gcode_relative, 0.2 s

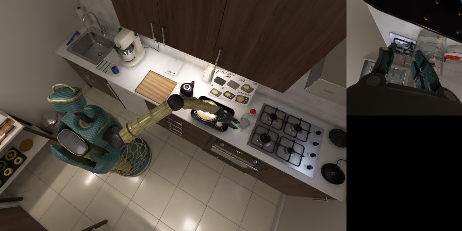R 760 -934 126, 10 -86 -49, 99 11 0, 47. Base. Camera 48 -779 1544, 31 24 -92, 55 -83 -3

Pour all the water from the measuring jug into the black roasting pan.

G91 G1 X0.3 Y-20.7 Z-11.9 A0.1 B0.1 C0.1 S38.5
